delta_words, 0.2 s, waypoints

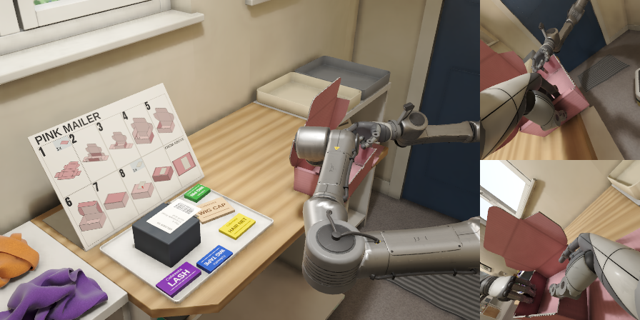R 347 712 1266, -59 7 -80, -80 8 60, 33, tips 13 17 134, 16 85 135, 7 47 80, -11 43 72. L 236 744 1074, -3 99 11, -55 7 -83, 3, tips 18 -43 132, 26 -63 134, 6 -63 135, -11 -63 131. Base. Camera 1591, 0 52 85, 100 0 0

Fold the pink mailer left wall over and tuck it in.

R down 1 tipaway 0 close 1t500501500i500500500m500500499r500500500 L right 0 tipaway 0 close 3t494472486i497517493m500511495r500505498 B500500500
